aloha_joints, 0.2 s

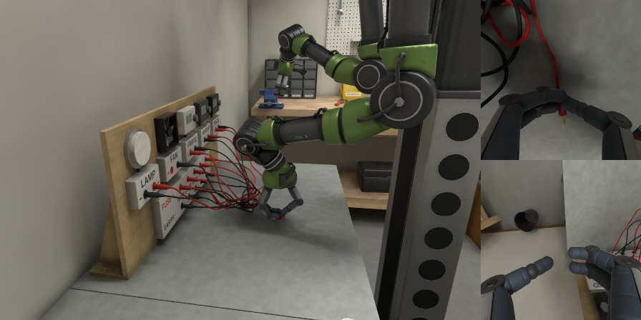R joints 37 -20 136 -25 -83 -127, 314 -430 1073, 21 0 -98, -1 100 0, 20, tips 0 -19 130, 12 18 131, -12 18 131. L joints -22 -13 89 23 -110 41, 268 108 826, -3 4 -100, -96 -28 1, 0, tips 0 8 129, 12 -1 127, -12 -10 132. Torso joints 795. Base. Camera 225 874 1252, 18 -93 -33, -98 -18 -2
[-0.376, -0.218, 1.559, 0.406, -1.928, 0.707, 0.00, 0.000, 0.008, 0.129, 0.012, -0.001, 0.127, -0.012, -0.010, 0.132, 0.643, -0.344, 2.380, -0.431, -1.448, -2.221, 0.16, 0.000, -0.019, 0.130, 0.012, 0.018, 0.131, -0.012, 0.018, 0.131, 0.795, 0.000, 0.000, 0.000]

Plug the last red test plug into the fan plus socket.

[-0.366, -0.196, 1.478, 0.423, -1.883, 0.712, 0.00, 0.000, 0.001, 0.125, 0.012, 0.000, 0.126, -0.012, 0.005, 0.122, 0.644, -0.344, 2.380, -0.430, -1.448, -2.221, 0.16, 0.000, -0.019, 0.130, 0.012, 0.018, 0.131, -0.012, 0.018, 0.131, 0.796, 0.000, 0.000, 0.000]
